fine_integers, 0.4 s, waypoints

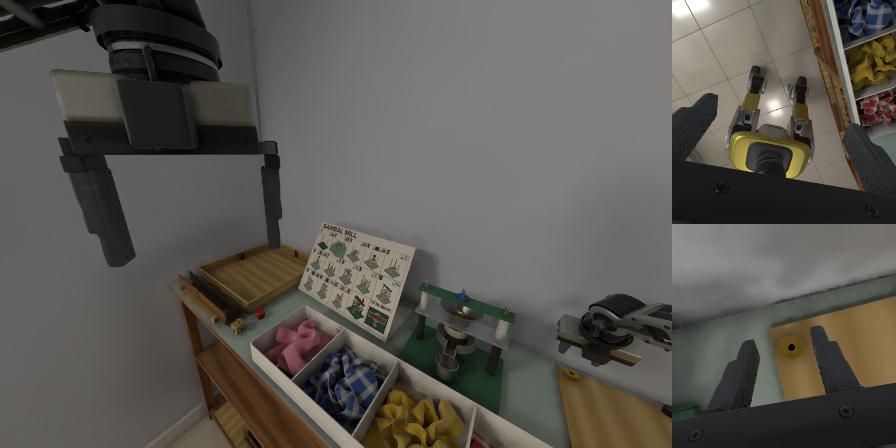R 360 -716 925, 28 -42 -87, -83 -55 0, 46. L 341 31 1315, 0 0 -100, 0 -100 0, 110. Base. Camera 129 -28 1389, 91 -28 -30, -29 -96 0
36040,-71554,92480,24843,-13357,6634,4592,34134,3088,131486,-31416,1,-3,11000,0,0,0

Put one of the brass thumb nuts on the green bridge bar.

36007,-71789,86503,24834,-13355,6625,4592,34127,3097,131485,-31415,2,-2,11000,-5,4,3
